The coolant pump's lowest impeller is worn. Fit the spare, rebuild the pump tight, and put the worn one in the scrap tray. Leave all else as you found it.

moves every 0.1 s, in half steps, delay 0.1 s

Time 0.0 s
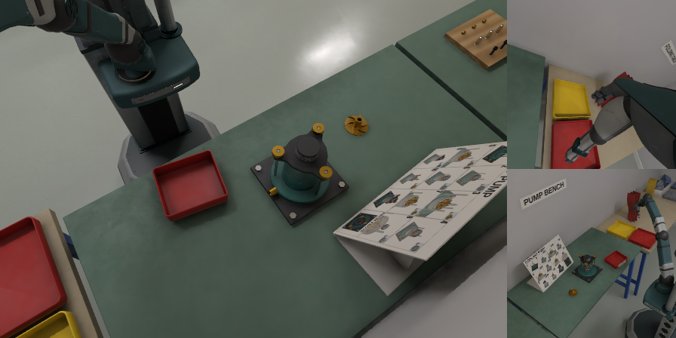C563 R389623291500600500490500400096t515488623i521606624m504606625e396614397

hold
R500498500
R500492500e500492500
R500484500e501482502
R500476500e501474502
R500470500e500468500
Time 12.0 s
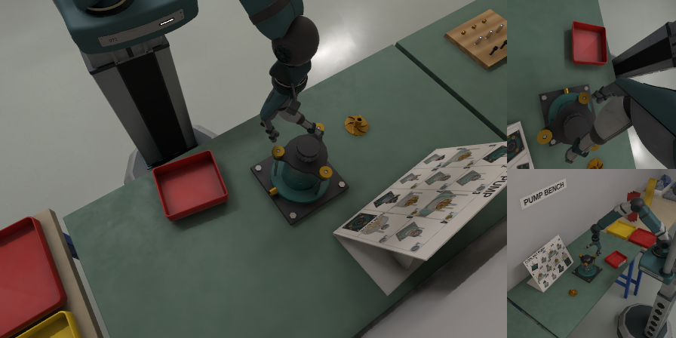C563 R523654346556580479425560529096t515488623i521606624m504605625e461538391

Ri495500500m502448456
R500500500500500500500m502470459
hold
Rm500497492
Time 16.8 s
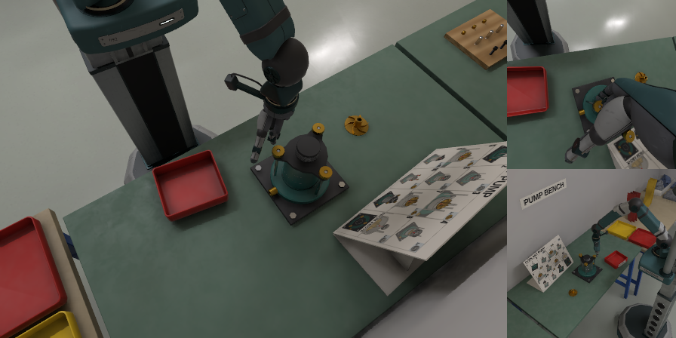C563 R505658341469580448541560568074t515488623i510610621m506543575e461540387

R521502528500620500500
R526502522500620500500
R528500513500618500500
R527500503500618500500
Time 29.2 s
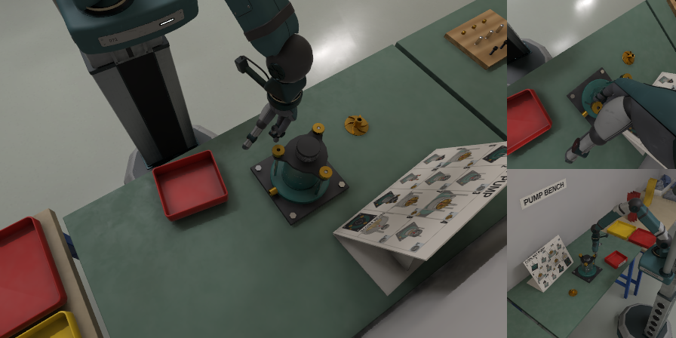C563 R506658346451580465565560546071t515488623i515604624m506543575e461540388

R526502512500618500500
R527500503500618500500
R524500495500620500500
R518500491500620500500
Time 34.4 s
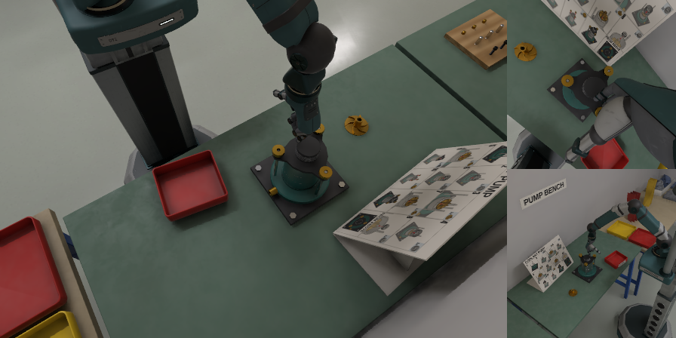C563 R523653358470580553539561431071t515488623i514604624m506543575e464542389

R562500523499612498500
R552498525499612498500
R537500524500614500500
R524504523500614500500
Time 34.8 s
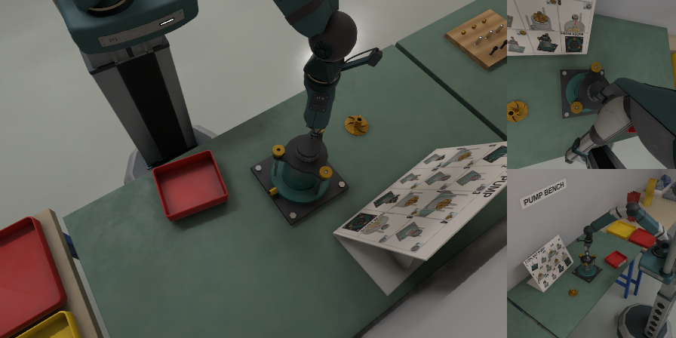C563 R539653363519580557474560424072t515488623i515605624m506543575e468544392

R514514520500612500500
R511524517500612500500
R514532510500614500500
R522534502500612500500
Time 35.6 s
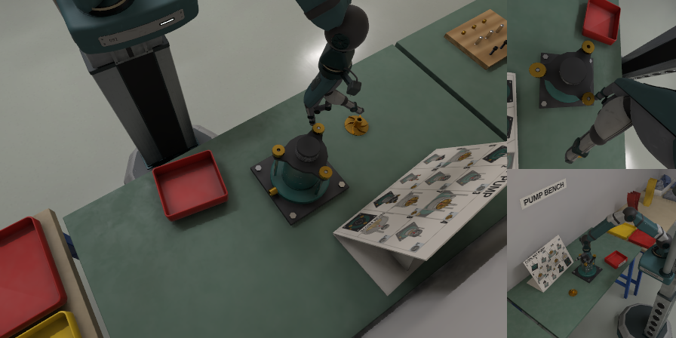C563 R549661363559580490421560513073t515488623i514608623m506543575e476549397

R495502515499388498500i504496502
R491500516499378498500i506495503
R487500511499376498500i507494503
R485500510499376496500i508493504
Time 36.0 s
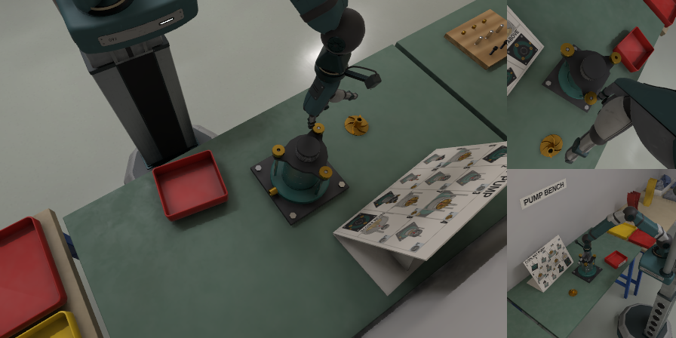C563 R547661368550580532431559459074t515488623i510610621m506543575e475549396

R483500506499376496500i509491504
R482502505499376496500i509490505
R483502500499376498500i509488505
R483502500499376498500i507486506
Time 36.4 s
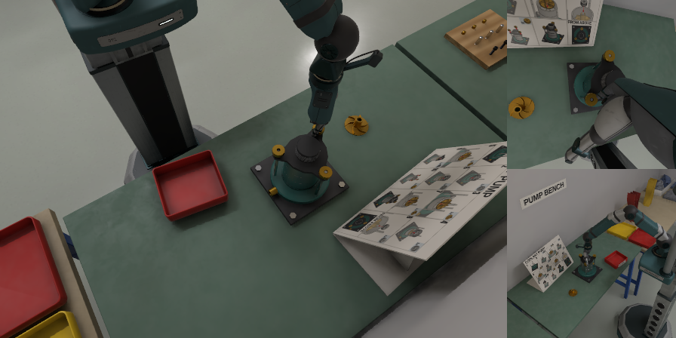C563 R540661370508580560489560421075t515488623i514612621m506543575e473548394

R480502499500376500500i505484506
R475502497500378500500i503484506
R475500490501378502500i500483505
R477500483501378502500i498484505
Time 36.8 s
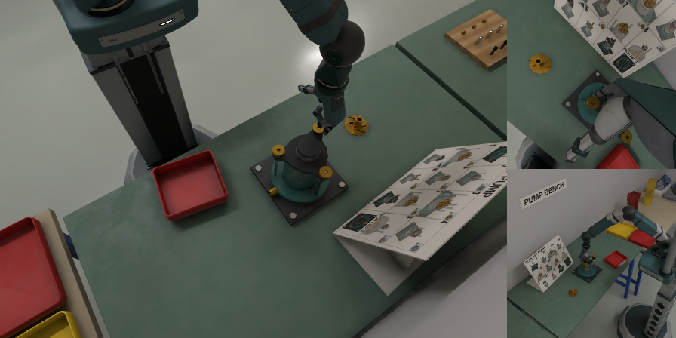C563 R536661368460580544555559441074t515488623i522610623m506543575e474550392

R480500480501378502500i496484504
R483500477501378504500i494486504
R486502473501380504500i494486504
R492502469501380502500i494484504
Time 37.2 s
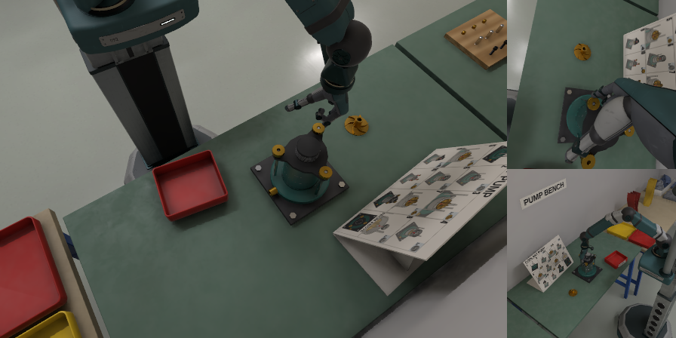C563 R533661362441580494580560506073t515488623i522607624m506543575e475552392

R499502468501380502500i494483504
R505502468501380502500i493483504
R512502470501382502500i493483504
R518500469500382500500
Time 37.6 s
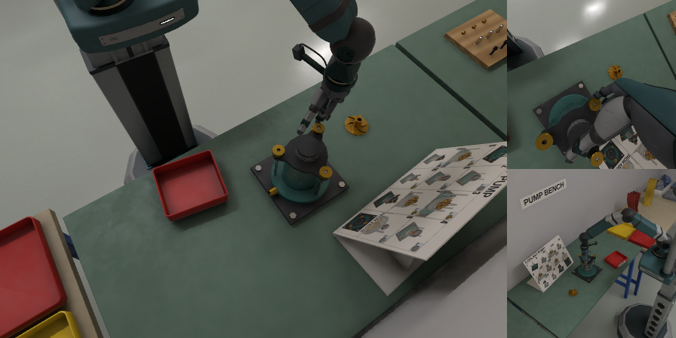C563 R535661357466580450545560566072t515488623i520606624m506543575e476552393

R527500475499382498500i493485503
R534500483499382496500i492486503
R532498490499416496500
R522496496499464496500i491495500
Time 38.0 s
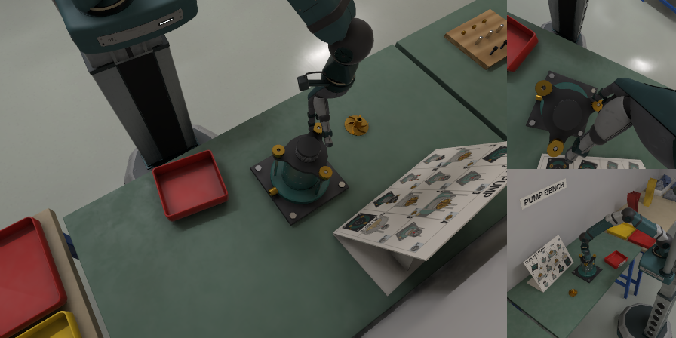C563 R540662352516581443477559577067t515488623i520597627m506543575e476552393

R514496503i490499499
R511496507i491504498
R511496507499500498500i491507497
R519498510499466498500i490509496
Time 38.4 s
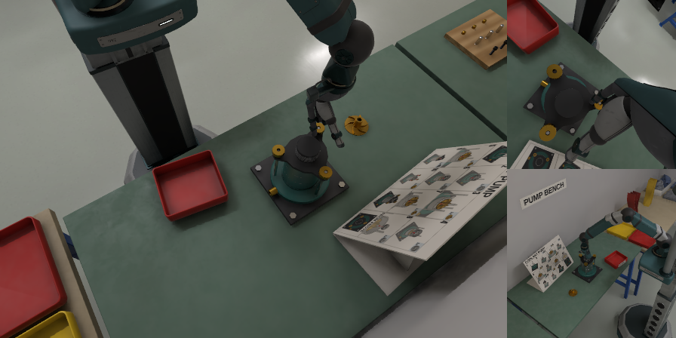C563 R542661351526580446464559572065t515488623i519592628m506543575e477553393

R529498515499424496500i489511495
R511494502499462496500i489513494
R478492483499548498500i488514494
R459488488500606500500i487513493
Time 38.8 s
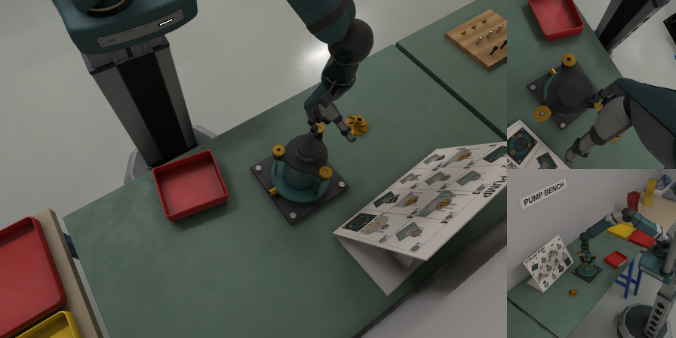C563 R544661352541580457444560558067t515488623i518597627m506543575e476552393

R453484511500622500500i490511493
R463484531499622498500i493508495
R476490539500622500500i496506496
R487496539501620502500i502500500
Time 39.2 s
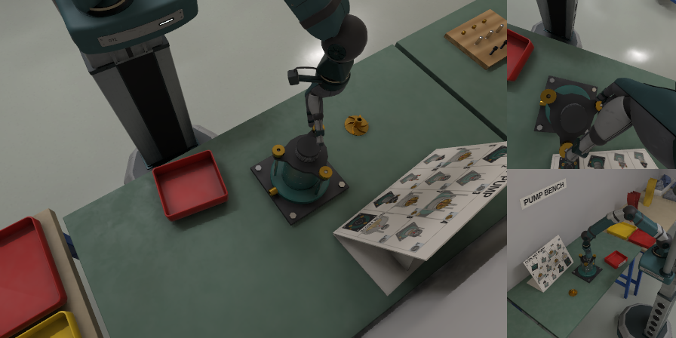C563 R534658353497580440505560580073t515488623i510607622m506543575e474548393

R497496537500620500500i505498502
R509498535500620500500
R518500530500620500500
R523502521500618500500
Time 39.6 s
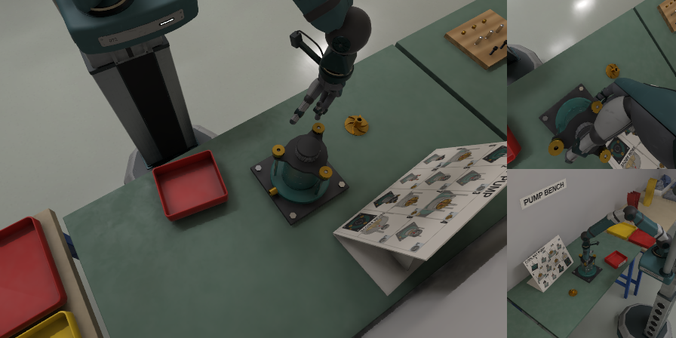C563 R532658362451580465565560546072t515488623i514606624m506543575e474549395

R524500512500618500500
R522500502500620500500
R520502497500620500500
R516502492499618498500
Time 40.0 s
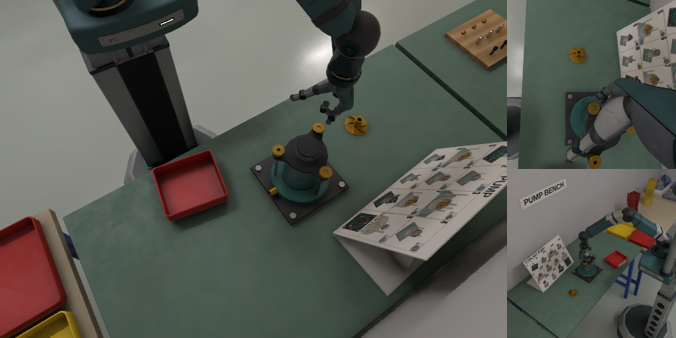C563 R536658367441579516577561479072t515488623i515606624m506543575e476552393

R509500490499618498500
R503498490500618500500
R499498492500620500500
R497500497500620500500
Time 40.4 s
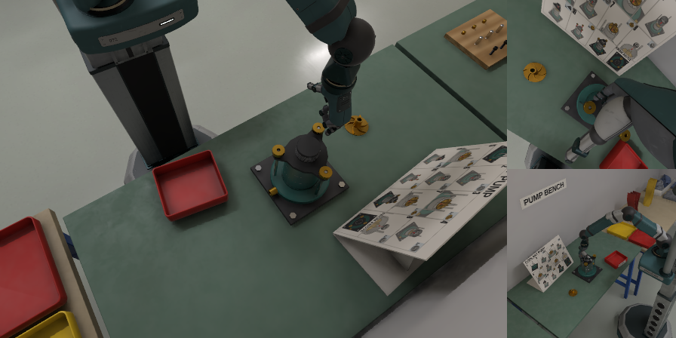C563 R540658366475580555532560427072t515488623i515606624m506543575e474551392

R496498501500618500500
R498500505500618500500
R502502506500618500500
R507506508500618500500
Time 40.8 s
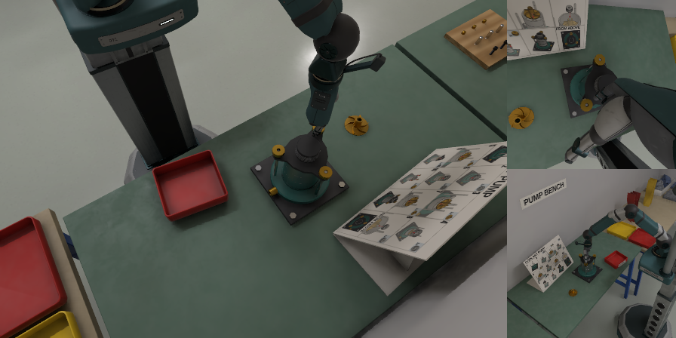C563 R541658366528580554463560429072t515488623i515606624m506543575e471546393

R512508510500618500500
R519510504500618500500
R524512495500618500500
R525510486500584500500
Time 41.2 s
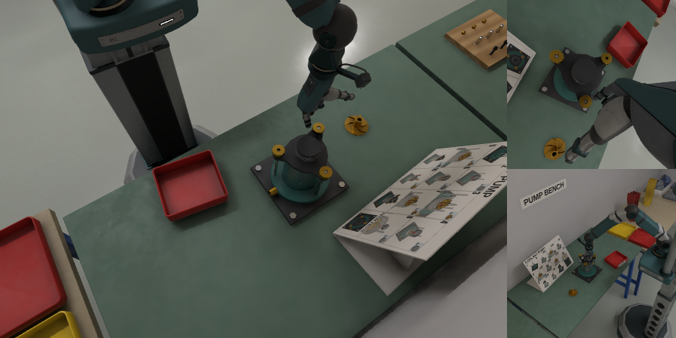C563 R545660366559580513422560483072t515488623i515606624m506543575e473546397

R519508482
R509502490500472500500
R502500506500418500500i502497502
R497500514499388498500i504495503
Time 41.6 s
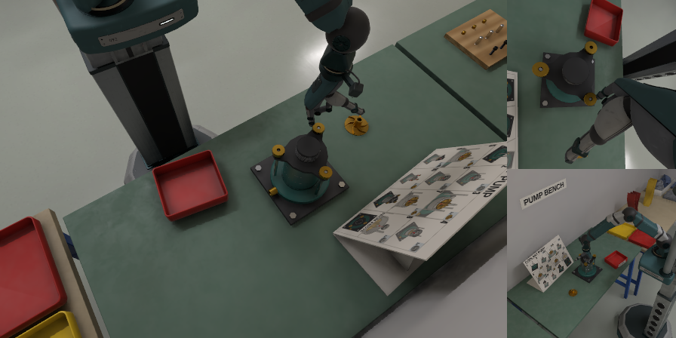C563 R549661363559580496420560506074t515488623i512610622m506543575e476550396

R490500514499380498500i505493503
R485502512499378498500i506492504
R484502508499376498500i506491504
R485500506499376496500i506490504
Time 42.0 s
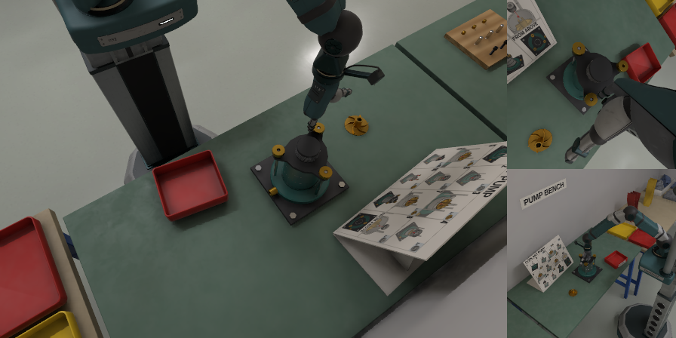C563 R545661369542580542442560445074t515488623i512610621m506543575e474548395

R485500506499378496500i506489505
R484500502499378498500i506488505
R481502501500376500500i505486505
R482502498500376500500i504485505
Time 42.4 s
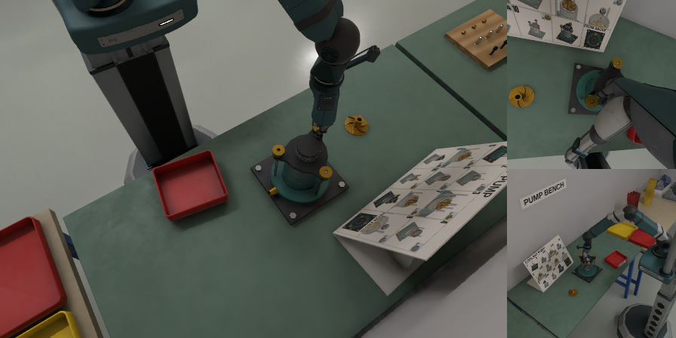C563 R539661369495580560506560420074t515488623i516611622m506543575e473549393

R481502494500376500500i502485505
R479500491500378500500i501485505
R480500486501378502500i501485504
R484500485501378502500i500485504
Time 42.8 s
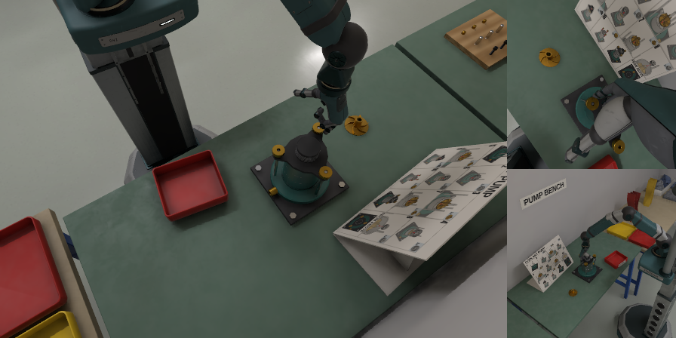C563 R535661366451580533567559455073t515488623i519608623m506543575e475551392

R485502482501380502500i500485504
R487500488501414504500i499485504
R488500492501462504500
R489502493501490502500
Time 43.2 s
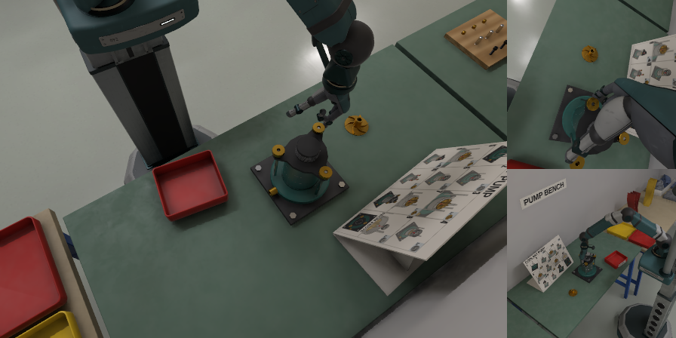C563 R534661361442580488579560515073t515488623i520607623m506543575e476552392

Ri496484504
R490500495501498502500
R492502490501464502500i495483504
R492502479501418502500i497482504
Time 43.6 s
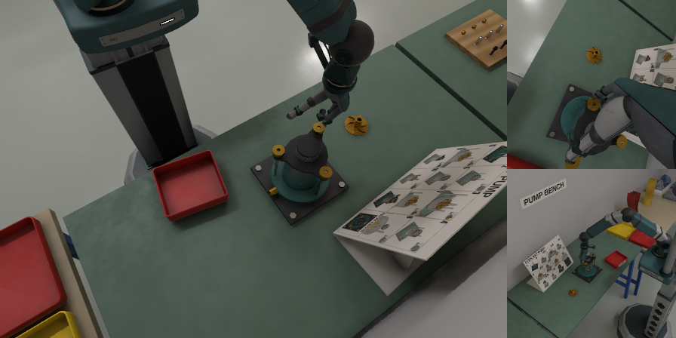C563 R533661361442580485578560519073t515488623i519608623m506543575e476552392

R497502475501390502500i496482504
R502500476501380502500i497481505
R506500476501380502500i498480505
R512500476501380502500i500480505
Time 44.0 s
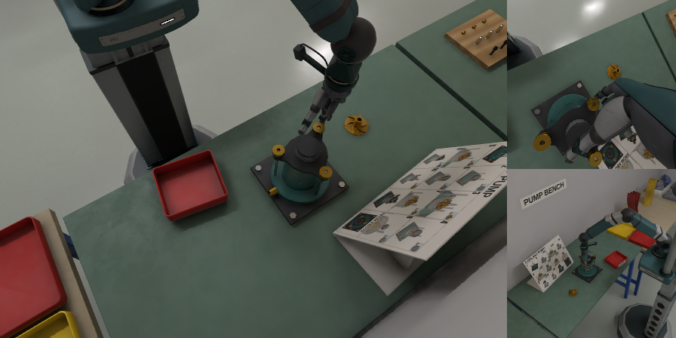C563 R536661357466580450546560565073t515488623i514609622m506543575e476552393

R519502478501378502500
R523502481500380500500i502480505
R525500488500380500500i503480505
R529500493499382498500
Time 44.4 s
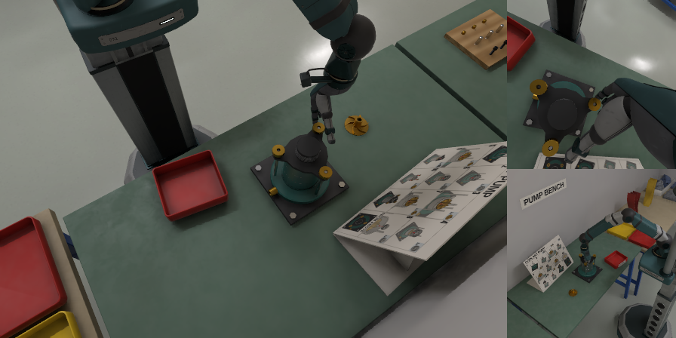C563 R541661354516580442477560577074t515488623i513609622m506543575e477552394

R508498482499450496500
R478496464499544496500
R461494476499602498500i498486503
R456490508499618498500i499502500
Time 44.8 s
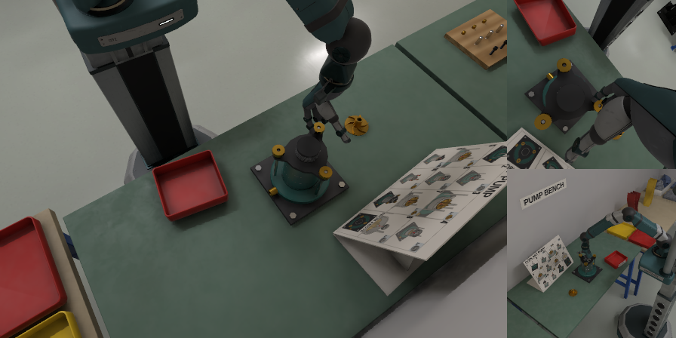C563 R542661351533580450455560566066t515488623i516594626m506543575e475551392

R463486533499620498500i500513498
R473486542500618500500i500514497
R488492541501618502500
R499498537501620502500
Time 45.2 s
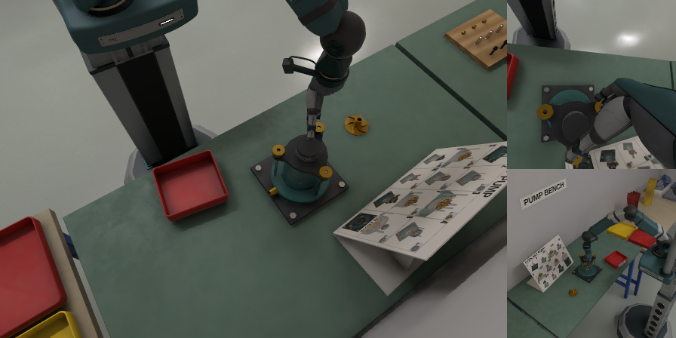C563 R532658356484580442522560577070t515488623i515602625m506543575e473548394

R510500532500620500500
R520498529500620500500
R525498521500620500500
R525500510500618500500
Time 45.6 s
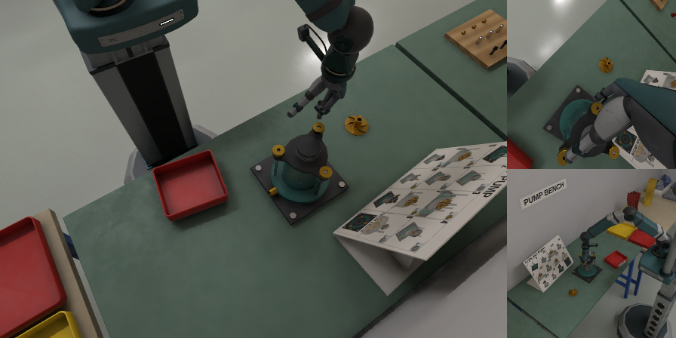C563 R532658364444580477573560531071t515488623i515604624m506543575e475549395

R523500500500618500500
R519500495499618498500
R514498492499620498500
R509498490500618500500
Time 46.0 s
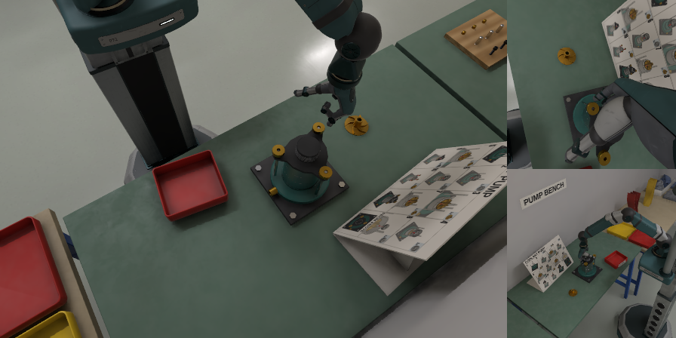C563 R538658367447580528570560463071t515488623i515604624m506543575e476552393

R504498488500618500500
R499500492500620500500
R497500497500620500500
R496500501500618500500
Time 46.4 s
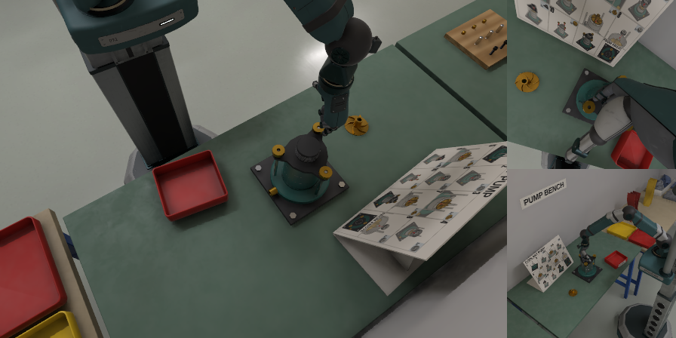C563 R540658366488580559515560422071t515488623i515604624m506543575e473549392

R498502505500618500500
R501502508500618500500
R505506509500618500500
R510508509500618500500
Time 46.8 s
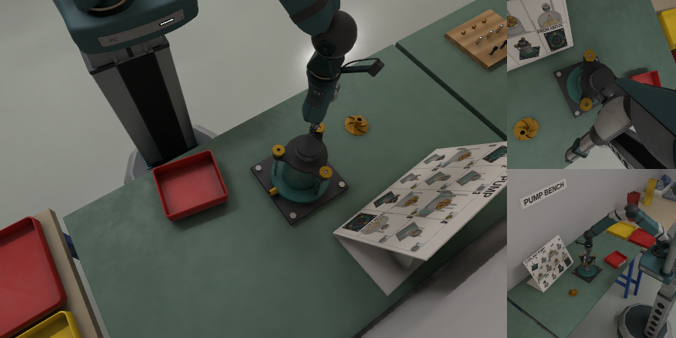C563 R542658366539580546449560439071t515488623i515604624m506543575e471545394

R517510504500618500500
R525512497500618500500
R525510486500584500500
R518506480500536500500
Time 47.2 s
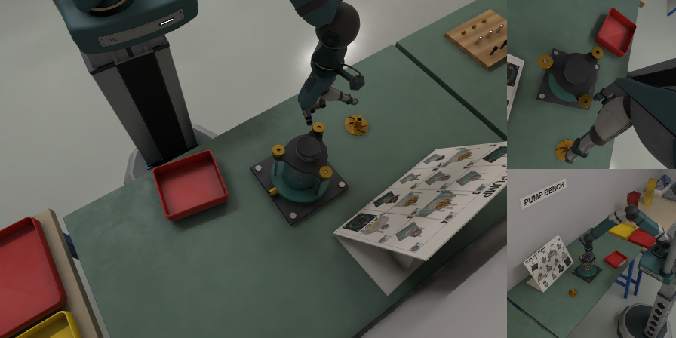C563 R546660365560580500420560501071t515488623i515604624m506543575e474547397

R508502488500474500500
R502500506500416500500
R496500512499386498500i504498501
R492502512499378498500i505498502
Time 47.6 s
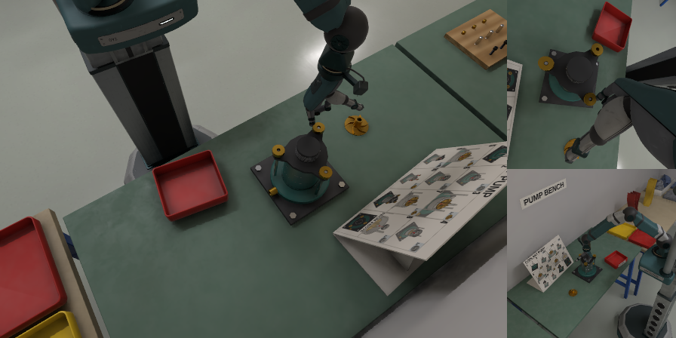C563 R548661365559581507420559492073t515488623i512608622m506543575e475549396

R488500509499378498500i506497502
R488500509499380496500i507496502
R492502507499412496500i507494503
R497500503499458498500i506491504
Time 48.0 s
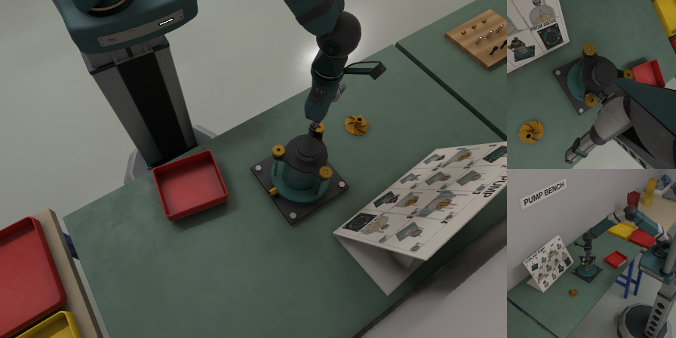C563 R544661369533580550455560434075t515488623i513611621m506543575e473548395

Ri505490505
Ri504488505
Ri503487505
R500502504499474498500i503487505
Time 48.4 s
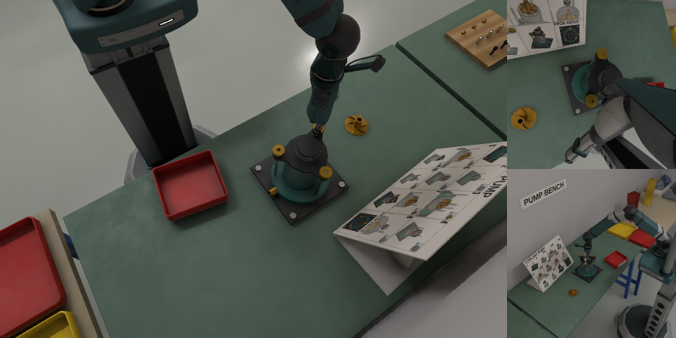C563 R543661369524580555467560427074t515488623i516611622m506543575e473548394

R494502507499428498500i502486505
R487502505499394498500i502485505
R482502503500380500500i502484505
R480502499500378500500
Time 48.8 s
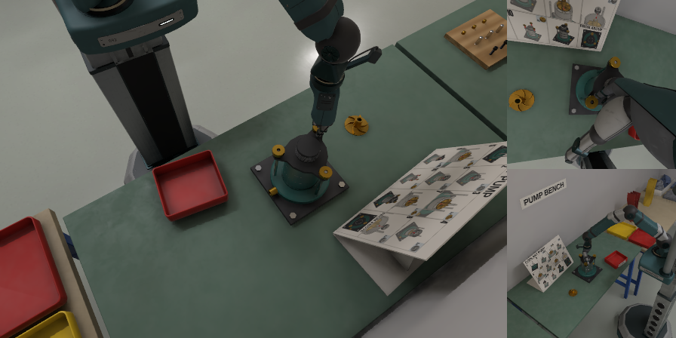C563 R540661369499580560501560420074t515488623i517610622m506543575e473548393

R480502497500378500500i501484505
R479500495501376502500i500484505
R479500491501376502500
R482500487501378502500i500484505
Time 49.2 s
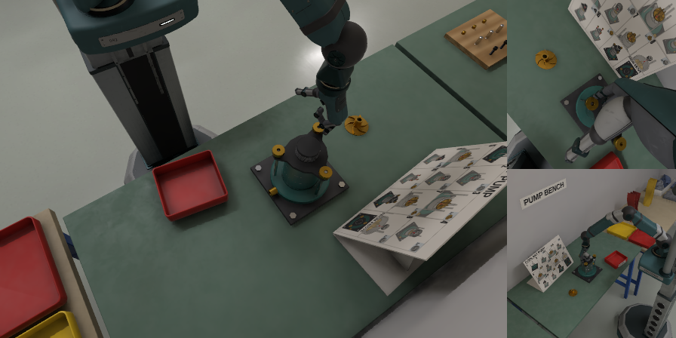C563 R535661366453580537564559451073t515488623i517608623m506543575e474550392

R484500485501378504500i500484504
R485500482501378504500i499484504
R488500479501380504500
R491500476501380504500i499484504
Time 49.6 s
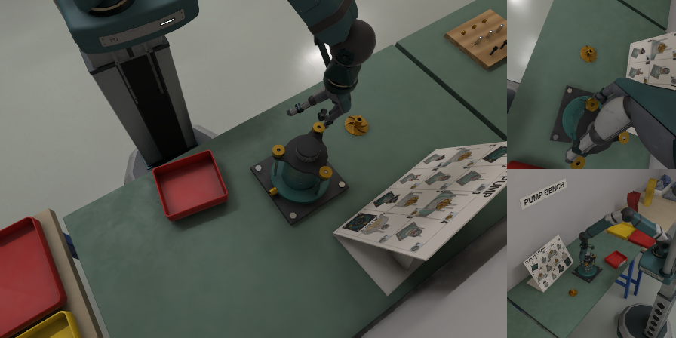C563 R534661361442580485578560518072t515488623i517606624m506543575e476552392

R495500474501380502500
R500502472501380502500
R508502471501380502500i499484504
R517500472500380500500
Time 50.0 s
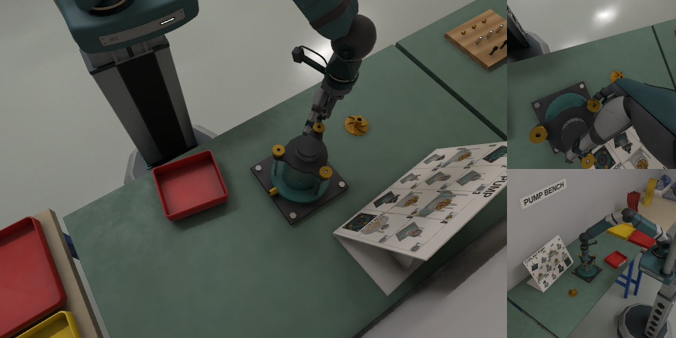C563 R536661356474580446535560572072t515488623i517606624m506543575e476552394

R526500477500380500500
R534500489499380498500i494490502
R537500501499380498500i494498500
R522496500499424496500i493505498
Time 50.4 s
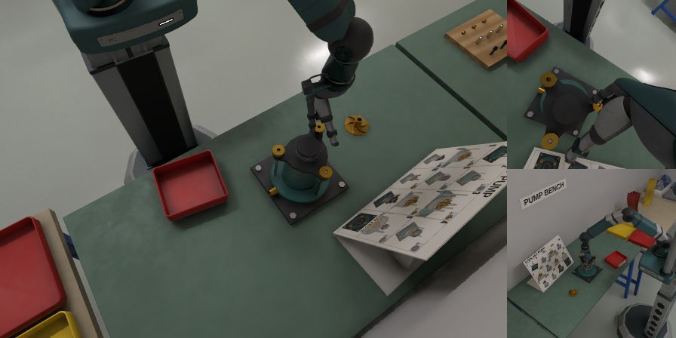C563 R541661352524581446465559573064t515488623i520590628m506543575e476552393

R487494483499518498500i493508497
R461490483499590498500i493509497
R452488503499616498500i496512496
R458488525500620500500i501511497
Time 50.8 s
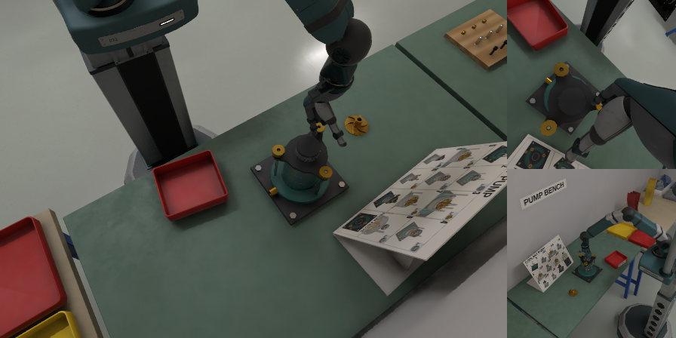C563 R540660350526580446465560572066t515488623i513594627m506543575e475550392

R470490535500620500500i503507498
R484494538500620500500i503505499
R498496539501620502500
R509498535501618502500
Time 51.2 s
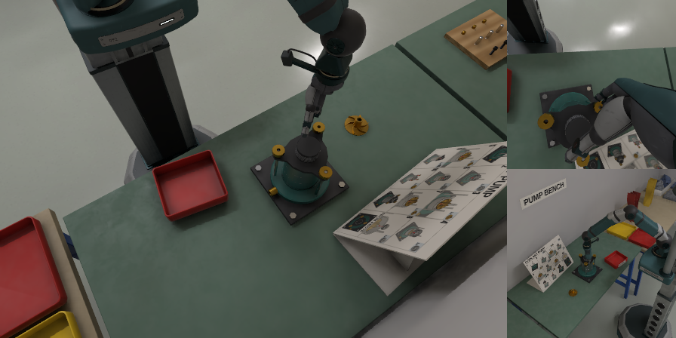C563 R531658357475580445534560572070t515488623i515602625m506543575e473547395

R516500530500618500500
R522500524500618500500
R525500514500620500500
R526500505500620500500
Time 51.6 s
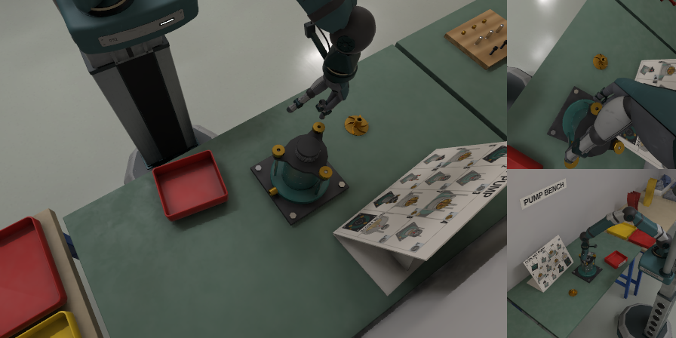C563 R533658365441580485577561520071t515488623i515605624m506543575e475550395

R525500497499618498500
R518500491499618498500
R510500488500620500500
R504500488500620500500
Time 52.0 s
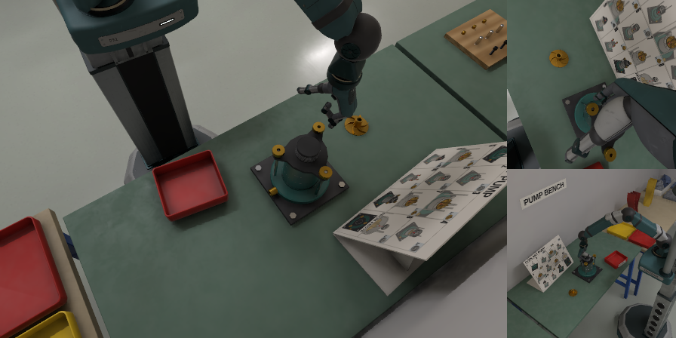C563 R539658367452580536564560452071t515488623i515605624m506543575e476552392

R501498491500618500500
R496498495500618500500
R496500500499618498500
R497502503499618498500
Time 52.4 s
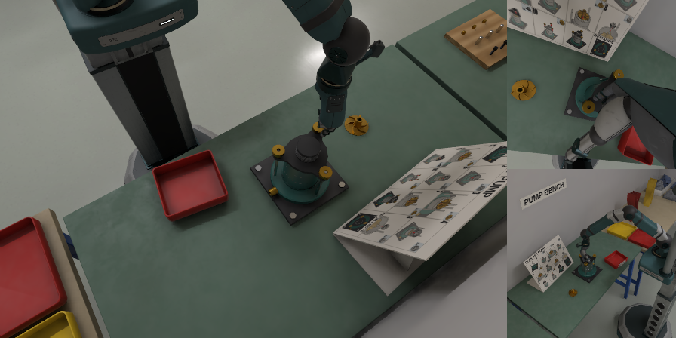C563 R541658366497580560502560420071t515488623i515605624m506543575e473549392

R500502506500618500500
R505504509501618502500
R511506511500618500500
R517510504500618500500
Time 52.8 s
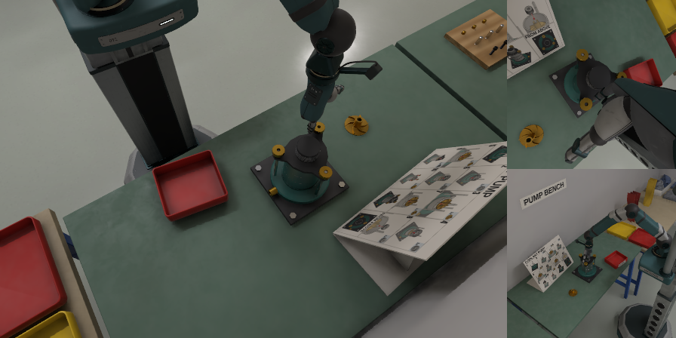C563 R543658366545580540440560447071t515488623i515605624m506543575e471545395

R523512498500620500500
R521510492500598500500
R511504496500550500500
R502500499500514500500
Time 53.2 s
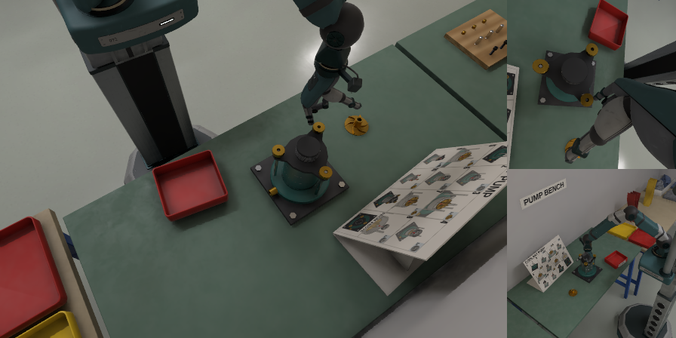C563 R547660365560580493421560509071t515488623i515605624m506543575e474548397

hold
R499500498
R504500494
R508502486
